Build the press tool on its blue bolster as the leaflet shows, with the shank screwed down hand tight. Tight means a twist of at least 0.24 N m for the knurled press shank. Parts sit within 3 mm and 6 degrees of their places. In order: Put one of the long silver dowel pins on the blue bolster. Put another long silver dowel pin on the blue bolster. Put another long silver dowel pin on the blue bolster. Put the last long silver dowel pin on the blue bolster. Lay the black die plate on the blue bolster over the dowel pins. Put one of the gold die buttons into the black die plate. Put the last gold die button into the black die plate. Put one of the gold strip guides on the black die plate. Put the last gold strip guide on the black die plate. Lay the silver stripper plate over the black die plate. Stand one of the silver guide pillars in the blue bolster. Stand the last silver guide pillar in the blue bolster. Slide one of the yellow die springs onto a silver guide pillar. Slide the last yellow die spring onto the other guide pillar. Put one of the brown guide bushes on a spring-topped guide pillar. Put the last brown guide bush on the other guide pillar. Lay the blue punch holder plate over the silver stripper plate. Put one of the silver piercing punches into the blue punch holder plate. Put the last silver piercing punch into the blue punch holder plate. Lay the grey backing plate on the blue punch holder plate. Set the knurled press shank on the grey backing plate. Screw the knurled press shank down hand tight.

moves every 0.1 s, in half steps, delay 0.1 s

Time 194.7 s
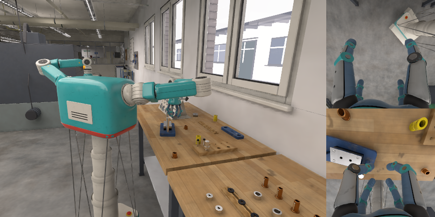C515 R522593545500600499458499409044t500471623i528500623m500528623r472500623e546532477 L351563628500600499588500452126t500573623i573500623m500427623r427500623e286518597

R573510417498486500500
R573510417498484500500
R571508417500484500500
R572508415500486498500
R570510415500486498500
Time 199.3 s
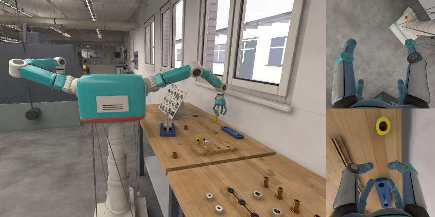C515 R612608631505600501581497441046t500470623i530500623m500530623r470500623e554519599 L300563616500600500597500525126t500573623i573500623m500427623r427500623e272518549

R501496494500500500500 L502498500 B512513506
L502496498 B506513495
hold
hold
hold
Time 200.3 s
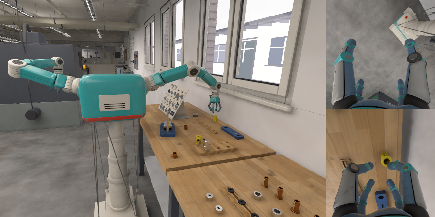C515 R610608637505600501582497443046t500470623i530500623m500530623r470500623e553519604 L298563617500600500597500526126t500573623i573500623m500427623r427500623e272518550

R518496499502520500500
R520496499502522500500
R518496499500518500500
R511498498500512500500
hold
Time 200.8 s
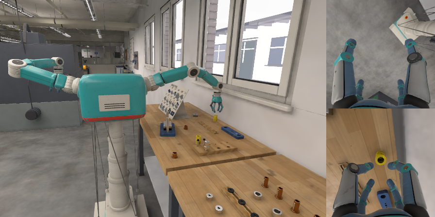C515 R614607636504600501571498430046t500470623i530500623m500530623r470500623e553521608 L298563617500600500597500526126t500573623i573500623m500427623r427500623e272518550

R500498500
hold
hold
hold
hold
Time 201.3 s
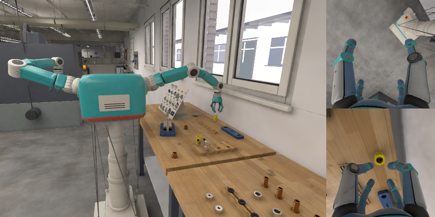C515 R614607636505600501571498430046t500470623i530500623m500530623r470500623e553521608 L298563617500600500597500526126t500573623i573500623m500427623r427500623e272518550

hold
R501510508
R499522516500500498500
R499530520
R499532516
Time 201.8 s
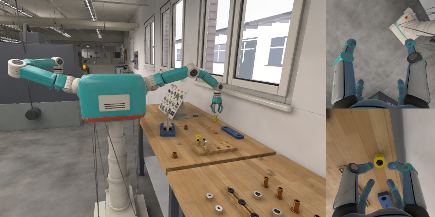C515 R614612639505600501571497430046t500470623i530500623m500530623r470500623e553523612 L298563617500600500597500526126t500573623i573500623m500427623r427500623e272518550

R500532512
R501528506
R502522500
R500516500
R500508498
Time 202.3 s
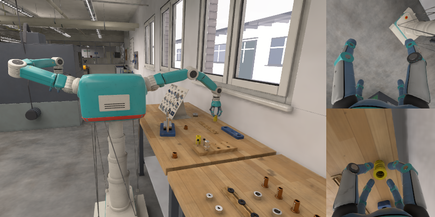C515 R614619641505600501571497430046t500470623i530500623m500530623r470500623e553528619 L298563617500600500597500526126t500573623i573500623m500427623r427500623e272518550

hold
hold
Rt500504500i497500500m500497500r503500500
Rt500505500i496500500m500496500r504500500
Rt500505500i496500500
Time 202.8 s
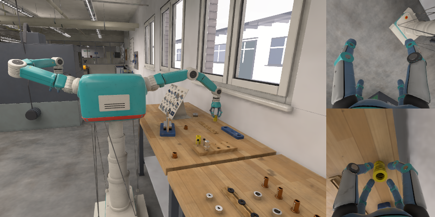C515 R614620641505600501571497430041t500473623i528500623m500528623r472500623e553528619 L298563617500600500597500526126t500573623i573500623m500427623r427500623e272518550

Rt500505500i496500500m500496500r504500500
Rt500505500i496500500m500496500r504500500
Rt500505500i496500500m500496500r504500500
Rt500505500i496500500m500496500r504500500
Rt500499500i496500500m500496500r504500500
